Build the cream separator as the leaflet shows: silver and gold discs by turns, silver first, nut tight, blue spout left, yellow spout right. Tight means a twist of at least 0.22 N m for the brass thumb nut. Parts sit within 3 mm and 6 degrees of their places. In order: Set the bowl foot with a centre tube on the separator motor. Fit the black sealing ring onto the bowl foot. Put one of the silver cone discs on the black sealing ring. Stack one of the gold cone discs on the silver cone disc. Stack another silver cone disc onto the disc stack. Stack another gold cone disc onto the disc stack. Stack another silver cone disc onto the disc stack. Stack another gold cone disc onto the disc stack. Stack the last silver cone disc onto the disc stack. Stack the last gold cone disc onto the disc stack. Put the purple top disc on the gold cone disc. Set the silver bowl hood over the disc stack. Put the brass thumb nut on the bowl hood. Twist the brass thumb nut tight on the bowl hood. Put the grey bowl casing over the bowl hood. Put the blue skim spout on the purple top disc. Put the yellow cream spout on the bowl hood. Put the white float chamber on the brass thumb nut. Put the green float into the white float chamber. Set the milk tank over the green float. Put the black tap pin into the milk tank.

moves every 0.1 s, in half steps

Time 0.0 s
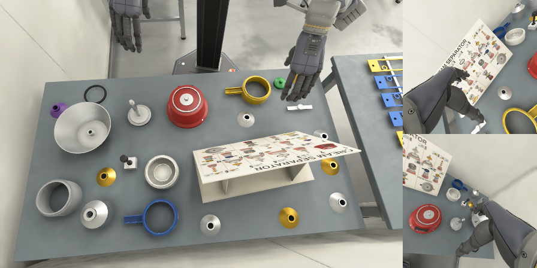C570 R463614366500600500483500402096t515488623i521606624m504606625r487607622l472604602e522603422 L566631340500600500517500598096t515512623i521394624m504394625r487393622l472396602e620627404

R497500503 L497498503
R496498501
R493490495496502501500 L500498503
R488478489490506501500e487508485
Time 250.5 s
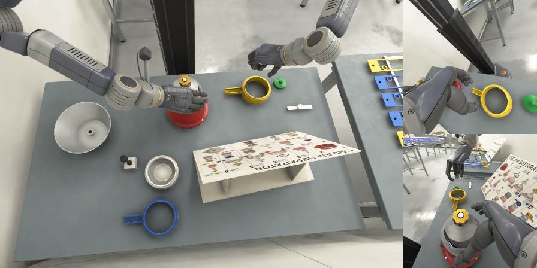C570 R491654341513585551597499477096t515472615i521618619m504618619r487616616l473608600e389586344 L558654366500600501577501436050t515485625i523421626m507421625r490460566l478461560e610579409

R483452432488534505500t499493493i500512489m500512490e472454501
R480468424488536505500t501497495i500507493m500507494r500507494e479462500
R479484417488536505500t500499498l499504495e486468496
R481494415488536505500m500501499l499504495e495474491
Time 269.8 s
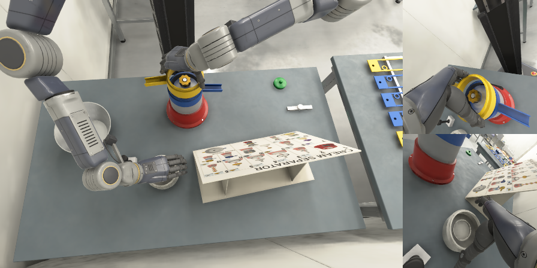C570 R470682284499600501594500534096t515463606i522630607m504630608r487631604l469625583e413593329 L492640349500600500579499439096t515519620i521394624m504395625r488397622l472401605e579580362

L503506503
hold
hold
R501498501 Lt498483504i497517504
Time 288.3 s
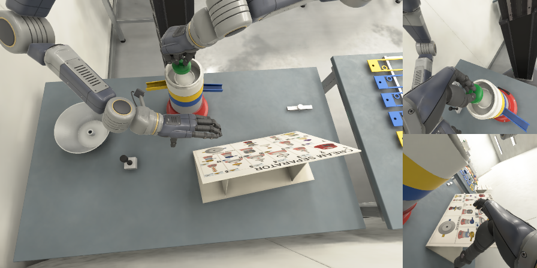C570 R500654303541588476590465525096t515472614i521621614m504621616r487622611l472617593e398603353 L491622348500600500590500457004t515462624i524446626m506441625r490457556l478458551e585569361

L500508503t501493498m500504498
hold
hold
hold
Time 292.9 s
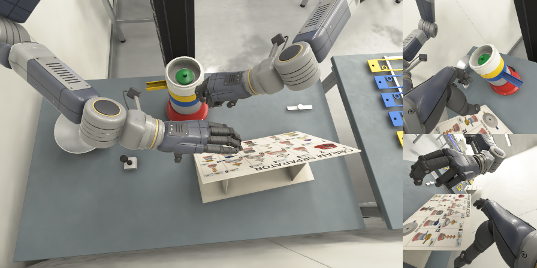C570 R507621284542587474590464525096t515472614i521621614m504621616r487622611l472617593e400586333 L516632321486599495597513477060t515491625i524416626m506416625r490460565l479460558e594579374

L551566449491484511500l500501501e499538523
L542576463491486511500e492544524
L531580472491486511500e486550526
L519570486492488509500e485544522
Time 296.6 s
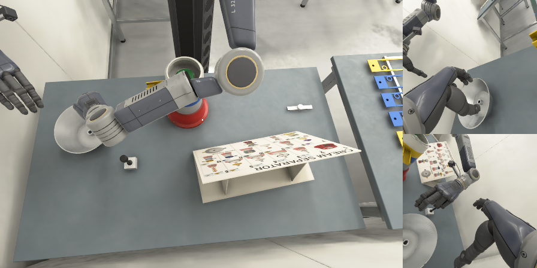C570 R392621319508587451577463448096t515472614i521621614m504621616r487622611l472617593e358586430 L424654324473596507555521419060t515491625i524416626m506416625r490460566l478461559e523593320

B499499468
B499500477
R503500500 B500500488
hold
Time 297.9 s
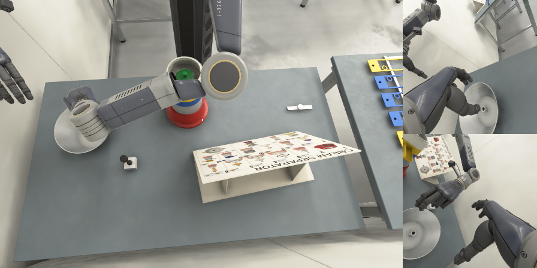C570 R386621324505587451574464444096t515479619i523614620m505616620r486580616l473594605e359586439 L418654327474596508551521416060t515491625i524416626m506416625r490460566l478461559e515593317

Rt501509504r504460455l506444458
Rt501504502l505476461
hold
hold
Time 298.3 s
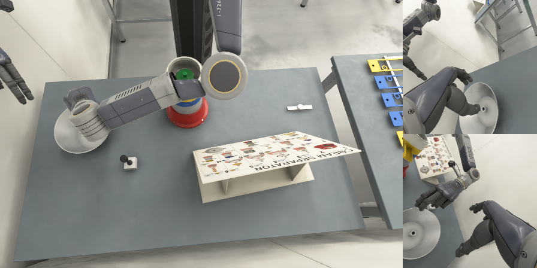C570 R386621324505587451574464444096t515487623i524606624m506606625r490540571l479539564e359586439 L418654327474596508551521416060t515491625i524416626m506416625r490460566l478461559e515593317

R498528513497502500500t500512501i500493501m500492500r500500495l500500496 L507500481501492507500t500494500i499505500m500505500
R493558528t500514501i500488501m500488500 L512502457502484514500t500490500
R489578536496504498500t500514501i500486500m500488500e539554535 L516504443503480519500i500505500m500505500
R489588539493504498500i500488500m500488500e549558537 L518510436503476521500t500497500i500505500m500505500
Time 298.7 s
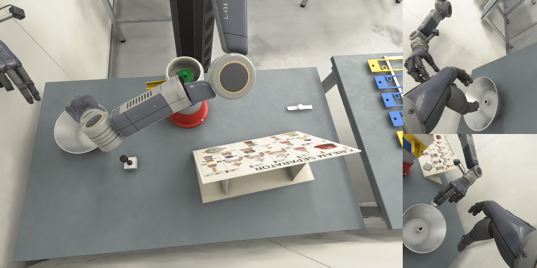C570 R384632329505586449573462443080t515500624i524594625m506595625r490540566l478539560e365594445 L420654319464593507557527422048t515483625i523421626m506421626r490460566l478461559e520597320

R488596540493506498500t500509500i500488500m500488500e556562533 L516518434503474521500i500501500m500502500
R488598538494506500500t500504498i500487500m500488500e558558523 L515526439503474521500t501495499i500503499m500503499r500500499l501500499
R491598532494504500500i500488500m500488500e557552510 L513536451500476521500t501499500i500501500m500501500r500500501l501500500
R494594527496504498500t500507500i500495500m500495500e551544500 L512542465499478517500t501495499i500504500m500503499r500500499l500500499
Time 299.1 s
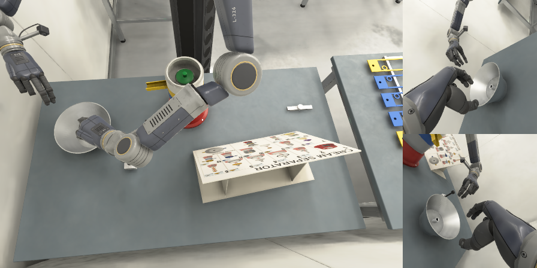C570 R381654336504583444570458442057t515508624i524578625m506580625r490540566l478539560e378607451 L423660305449586500565539435041t515480624i524424625m506424625r490460566l479461559e524604327

R498574518497504500500t500512500i500496500m500495500 L507538481499482514500t500499500i500501500m500501500r500500501l500500501
R498548510497502500500t500503500m500499500 L503528492498488510500t500501500
R500526506t500508499i499493499m500493499r500500498l501501498 L503518500500494506500
R500514503t500503500i500499500m500498500r501500500l501500500 L501508501500496503500
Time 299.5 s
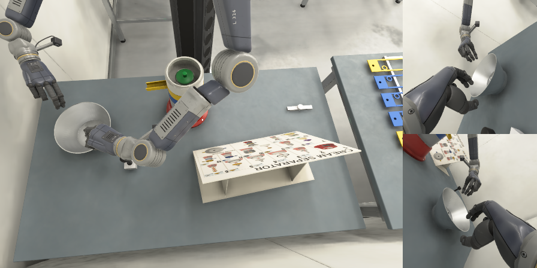C570 R381666339503581442569456442044t515516624i524573625m506575625r490540566l479539559e385612450 L423666302443582494568544441040t515480624i524426625m506425625r490460566l479461560e524609332

Rt500509499i500497500m500496499r500500499l500500499
Rt500501500i500503500m500501500r500500501l500500501 L503500503
Ri500502500
Rm500502501
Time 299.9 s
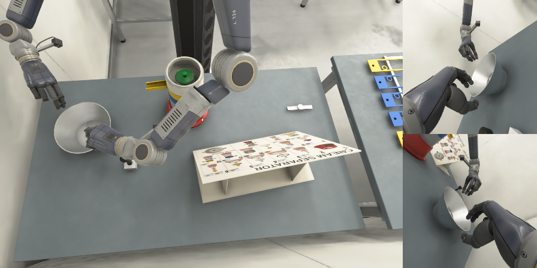C570 R380667339503581442569456442038t515520624i523573625m506574625r490540566l479539560e385613449 L423667302442581494568544442041t515481624i524425625m506425625r490460566l479461560e524610333

R503500500t500503501i500497501m500497501 L500500503t500496500i500503500m501503500
R504508499t500504500i500496500m500496500 L497508505t500495500i500504500m501504500
R507516496t500505500i500495500m500495500 L494516508i500504500m500504500
R512522492t500505500i500494500m500495500 L491522511t500496500i500504500m500504500
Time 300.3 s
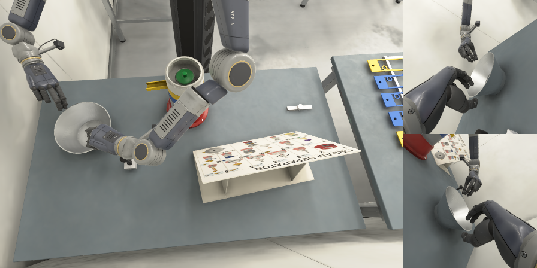C570 R381669338503581442569456442030t515524624i524569625m506569625r490540566l479539560e385613448 L422670303442582494568544442032t515476624i524430625m506429625r490460566l479461560e523610333

R513526491m500495500 L489526512t500496500i500504500m500504500
R515530492t500504500i500495500m500495500 L491528514t500496500i500504500m500504500
R512528492t499504500i500494500m500495500e504504483 L491528511t500496500i500504500m500504500
R510522493t499505500i500494500m500495500e501502486 L492522509t500496500i500504500m500504500
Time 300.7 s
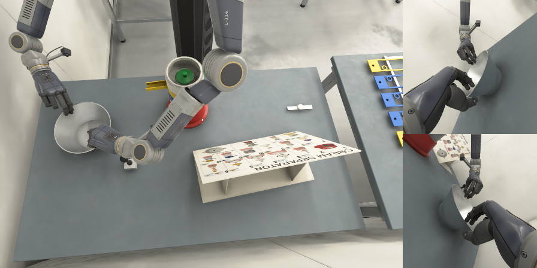C570 R384676336503581442569456442018t515529624i524562626m506563625r490540566l479539560e387615444 L420676305442582494568544442022t516472624i524435625m506435625r490460566l479461560e518611334

R507516496t500504500i500494500m500495500e502502487 L495516510t499496500i500504500m500504500
R507510499t500505500i500494500m500495500 L497510505500498500500t499496500i500504500m500504500
Rt500505500i500494500m500495500 L500504503t500496500i500504500m500504500
R501500501t500505500i500494500m500495500 Lt500495500i500504500m500504500
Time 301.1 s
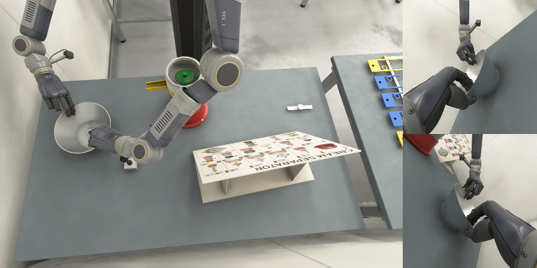C570 R385678335503581442569456442006t515535625i524555626m506557625r490540566l479539560e388615443 L419678306443582493569544442012t515467624i524440625m506440625r490460566l479461560e516612335

Rt500505500i500497500m500495500 Lt500495500i500504500m500505500
R501500501t500505500i500499499m500495500 Lt500495500i500504500m500505500
Rt500505500m500499500 Lt500495500i500504500m500505500
Rt500505498i499493498m500497498 Lt500495500i500505500m500505500
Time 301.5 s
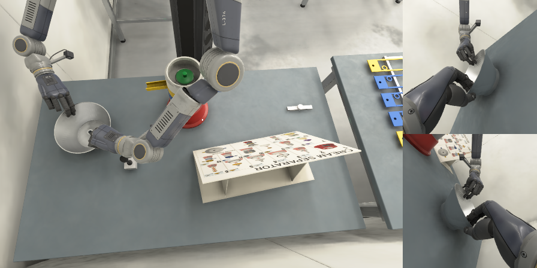C570 R385678335503581442569456442001t515539625i524555626m506554626r490540566l479539560e388615443 L419678306442582493569544442002t515461625i524444625m506445625r490460566l479461560e516612335

Rt501513495i498489497m499493496r500500497l500500498 Lt500499500i500505500m500503500
Rt502521491i496485495m499489494l501500497 Lt500494498i499502499m500502499r500500499
Rt502522490i496486494m499489494r500500497 Lt501485494i498505497m499505496r500500497l500499498
Rr500500497l501501497 Lt502477490i498509495m499509494l501500497
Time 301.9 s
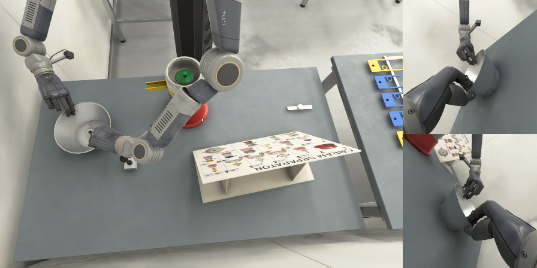C570 R385678335503581442569456442000t515540624i524553626m506553625r490540563l479539557e388616443 L419678306443582493569544442000t515459624i523445625m506446625r490460565l479461559e516612335

Rr500500497 Lt503477490i498511495m499511494r500500497l501500497
Rr500500497l500500498 Lr500500497l501499497
Rr500500497l500500498 Lt502479491r500500497l501500497
Lr500500497l500500498
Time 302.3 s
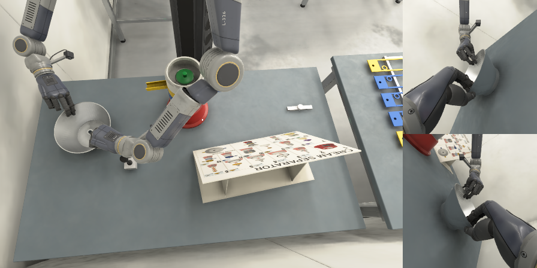C570 R385678335503581442569456442000t515540624i524553626m506553625r490540559l479540554e388616443 L419678306443582493569544442000t516459624i524445625m507446625r490460561l479460555e516612335

Rr500501497l500501498 Lr500500497l500500498
R501494501 L501494501
R503470503 L503470503r500499498l500499498e519494494
R503442503m500491495r500501499l500501498 L507442505e540492494
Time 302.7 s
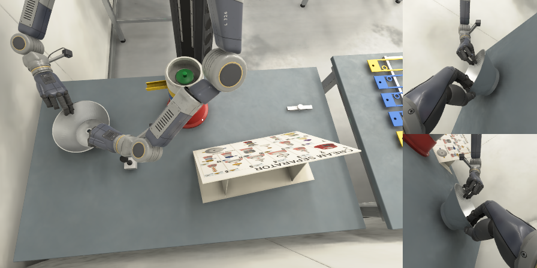C570 R385674335503581442568456442000t515539624i524553626m506552625r490541557l478541552e387615444 L419674306443582493569544442000t516459624i524445625m507446625r490460558l479460553e518612335

R511416506499498501500 L516416509499498501500e558492499
R519398512499496501500 L525398516500496500500r499499498l500499499e569490502
R529394517500494500500r499501499e465466539 L534394523500496500500e572486505
R533400519500494500500e463462533 L540398526500494500500e570484510
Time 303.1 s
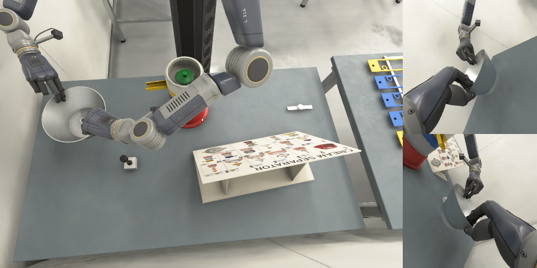C570 R390653337505581442570456444000t516539624i524553626m508552625r490542556l478542551e382610453 L424653310443582491571543444000t516459624i524445625m507446625r490459556l478459551e533610336

R536402519500492500500e464460529 L544402528500494500500r500498499l500499499e567482512
R537404521500492500500e466460525 L548406530501494501500e567478512
R541406522500492500500e468460521 L549406531501492501500e564474512
R543408524500492500500e468458518 L552408531500492500500e563470513
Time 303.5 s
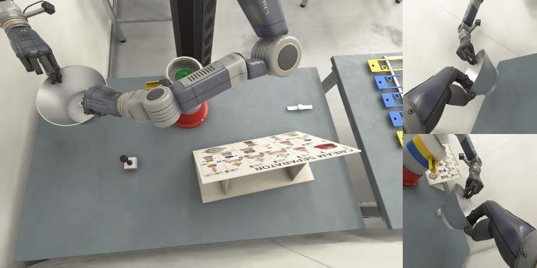C570 R398632342508582443574456448000t516539624i524553626m508552625r489542556l478542551e374601459 L434632316443581487574544449000t516459624i524445625m507446625r490457556l478458551e549605340

R545410527500494500500e469456517 L555408534500494500500e559466515
R548412527500494500500e471456515 L555410534500496500500e557464516
R549414528e472456511 L555416534501496499500e553464517
R548422527499496499500e475458509 L552422531e547468520
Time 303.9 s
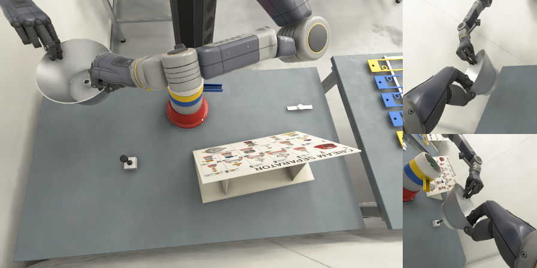C570 R409613348510582443575457451000t516539624i524553626m508552625r490542556l478542551e368591463 L446614324444582485576544452000t516459624i524445625m507446625r490457556l478458551e562597344

R538442522e481466506 L543440524500500500500e534476518
R529462517 L532462517e523484514
R515482511 L516482509500500500500
hold
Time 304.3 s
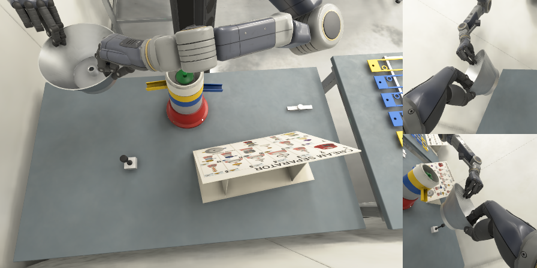C570 R414607351511582443575456451000t516539624i524553626m508552625r489542556l478542551e365585464 L452607327444581485576544452000t516459624i524445625m507446625r490457556l478458551e568594348

R499498501
hold
B500500501
B496502509
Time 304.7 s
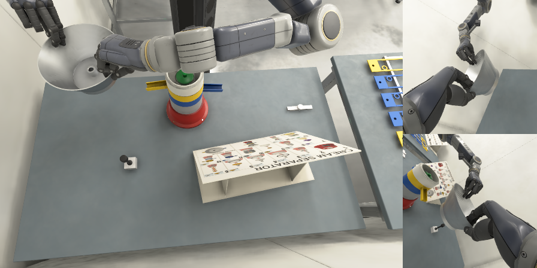C570 R414607350511581443576456452000t516539624i524553626m508552625r489542556l478542551e365585464 L452607327444582485576544452000t516459624i524445625m507446625r490457556l478458551e568594348

B488506523
B479509539
B473512553
B468514562
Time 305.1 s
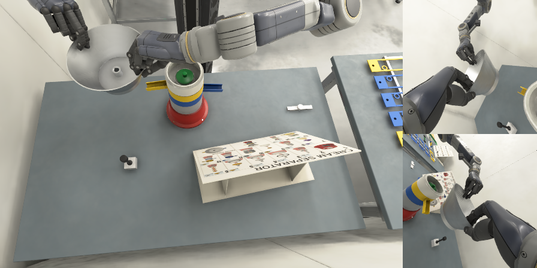C570 R433607348519581445581455462000t516539624i524553626m508552625r489542556l478542551e369585456 L473607330447582478582543463000t516459624i524445625m507446625r490457556l478458551e583594363

B466515566
Rt503523490i496488495r500501500 B466514566
B469513561
B474511552
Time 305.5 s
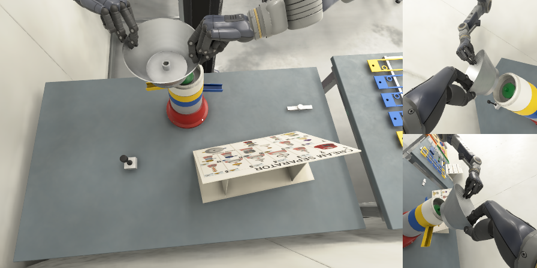C570 R462606350529581450587456479000t516539624i523553626m508552625r490543556l478542551e377585442 L505607340451581468587544479000t516459624i524445625m507446625r490457556l478458551e606594394

B481508539
B489505523
hold
hold
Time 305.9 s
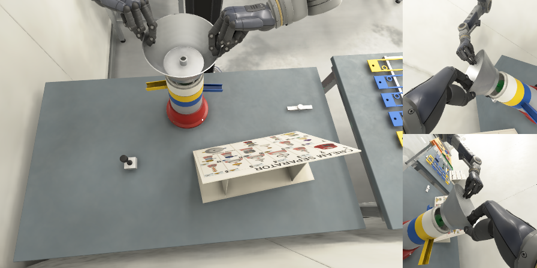C570 R470606352532581451588456484000t516540624i523553626m508552625r490543556l478542551e381585437 L514607344454581465588544484000t516459624i524445625m507446625r490457556l478458551e613594407

hold
hold
hold
R505496509499500501500
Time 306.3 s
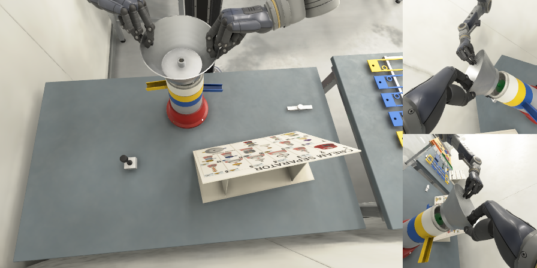C570 R469607351532581451588456484000t516539624i523553626m508552625r490543556l478542551e381585437 L513607343454582465589544484000t516459624i524445625m507446625r490457556l478458551e613594407

hold
hold
hold
hold
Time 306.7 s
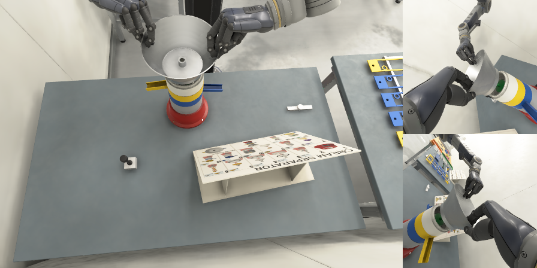C570 R469607351532581451588456484000t516539624i523553626m508552625r490543556l478542551e381585437 L513607343454582465589544484000t516459624i524445625m507446625r490457556l478458551e613594407

R500508506 L501506504
R501516510t502522491i498488496m498490495 L502516509
R500516508 L502516509
R500512506 L501512504
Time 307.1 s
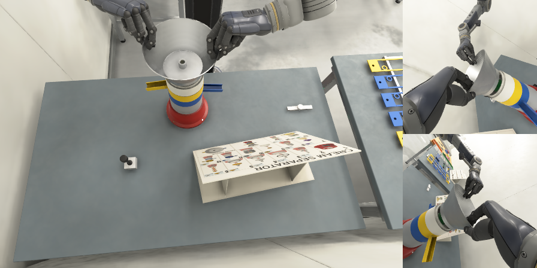C570 R470610352532581451588456484000t516539624i524553626m508552625r490543556l478542551e382587439 L513610344454581465589544484000t516459624i524445625m507446625r490457556l478458551e612595409

R500506503 L501506501
R499502501 L501502501
hold
hold
hold
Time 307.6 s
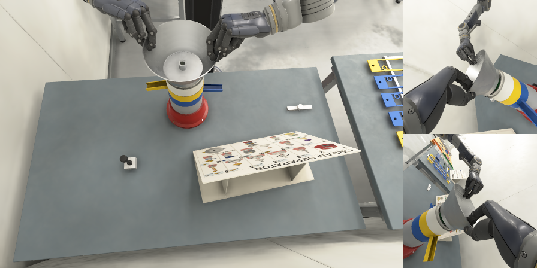C570 R469611352532581451588456484000t516539624i524553626m508552625r490543556l478542551e383588440 L513611344454581465589544484000t516459624i524445625m507446625r490457556l478458551e612596409

R503508506t501523490i498489495 L503508506
R504516507 L504516507
R501520507 L504518507
R500518506i496491496 L501518504
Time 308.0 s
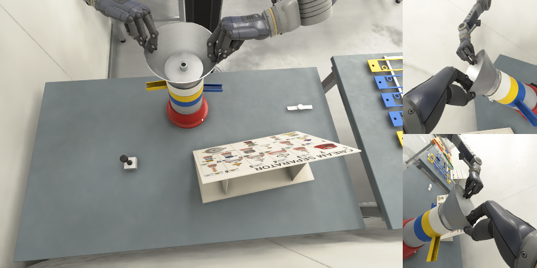C570 R470614353532581451588456484000t516539624i526553626m508552625r490543556l478542551e384589441 L514614345454581465589544484000t516459624i524445625m507446625r490457556l478458551e611597412

R501510504 L501510501
R500502503 L501502501
hold
Rt501522490i497489496
Rt501517493i498492497m498493496 Lt501484494i498508497m499508496
Rt500506498i500497499m499497499 Lt500495498i499503499m499503499
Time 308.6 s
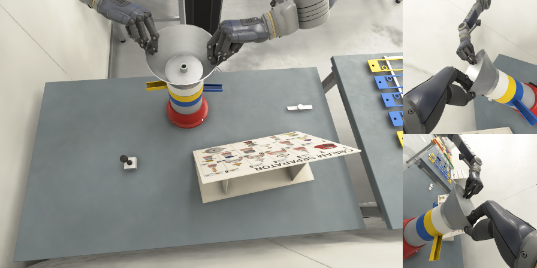C570 R470616353532581451588456484000t516540624i524553626m507553625r490543556l478542551e384590441 L514616345454581465589544484000t516459624i524445625m507446625r490457556l478458551e610598412

R499498501t500499500i500501500m500501500 L503496503t500501500i500499500m500499500
R499496501t500498500i500502500m501502500 Lt500502500i500498500m500498500
R497492503t500497500i500503500m501503500 L504492502t500503500i500497500m500497500
R488474505t500496500i500504500m500503500 L513474499t500504500i500496500m500496500
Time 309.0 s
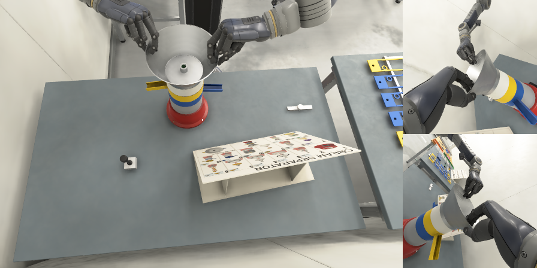C570 R469614353532581451588456484005t516537624i524556626m508556625r490543556l478542551e384590441 L515614345454582465589544484005t516462624i524442625m507443625r490457556l478458551e610598412

R478452506t500488500i499512499m500512499r500498503l500499504e484472503 L521454497t500512500i500488500m500489500r500502504l500502503e518476490
R472438501504504502500t499481500i500518499m499519500r500498506l500499503 L530434492t500513500m500489500r500501504l501503505e522466483
R471438491507510505500t499481500i499518499m499521500r500500505l501498505 L538422482r500502507l501502506e521464476
R469462469508514506500i500513500r500500503l501499502 L540422464e518462463
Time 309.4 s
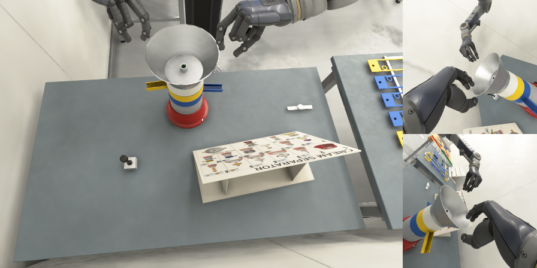C570 R463602352527584452589459478044t515517624i524575625m507577625r490541561l478540555e379581441 L522599341454582465589543484029t515475624i524431625m507432625r490459562l479461556e615591409

R466492447511516506500r500500502l500500502 L540428446r500500503l500500504e514462450
R467524430514518506500r500500502l500500502 L538438431r500500502l500500502e509460441
R469546423515522508500r500500502 L535446428r500500502e505462442
R470556422515524508500r500500502 L529460439l501500501e500470452
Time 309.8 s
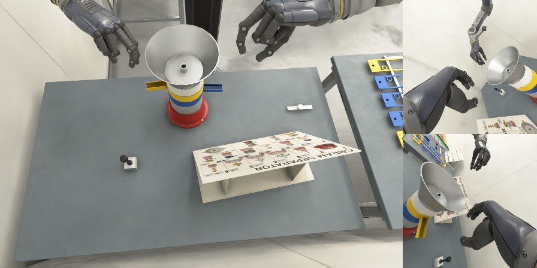C570 R455609335516590459586467461051t515514624i524579625m507580625r490541564l478540557e377573428 L530586326454582466589544484030t515476624i524431625m507431625r490459565l478461559e617582397

R473562425515524508500l501500502 L519472459m499499500r500500502e499480466
R477566429517524507500r500499501 L510484481e498488480
R478570431517524504500r500499501
R477572429517524504500r500499501l500499501
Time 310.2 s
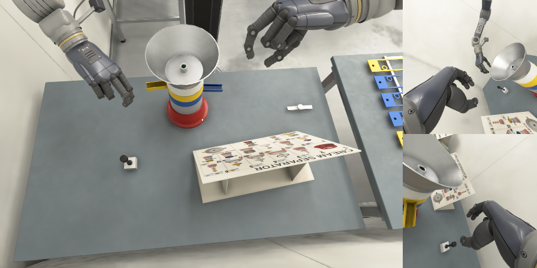C570 R450624319506595470578477442051t515514624i524579625m507580625r490540565l479540559e379572412 L532583322454582465589544484031t515476624i524431625m506430625r490459566l479461560e617579393

R478574431517526504500
R478576431518526502500
R478580434517526501500e542518433
R481582437517526501500e548520436
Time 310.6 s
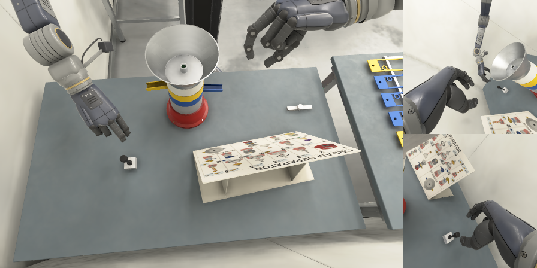C570 R445641304500599483566488426051t515514624i524579625m507580625r490540566l478539560e387575398 L532584322454582465589544484031t515476624i524431625m506430625r490459566l479461560e617579393

R481582439518526500500e556526437
R482584444517526498500e563532441
R484584450514524498500e568534447
R488568468511520498500
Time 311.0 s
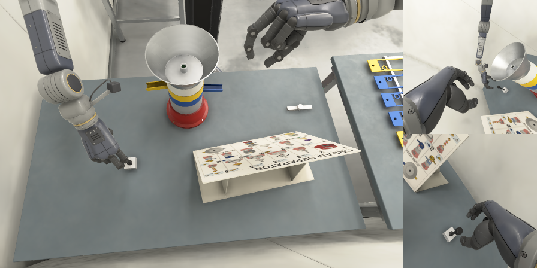C570 R442659291500600497551497414051t515514624i524579625m507580625r490540566l478539560e401582385 L532584322454582465589544484031t515476624i524431625m506430625r490459566l479461560e617579393

R494548487507514499500
R496530498504508499500
R497514500503504500500
hold
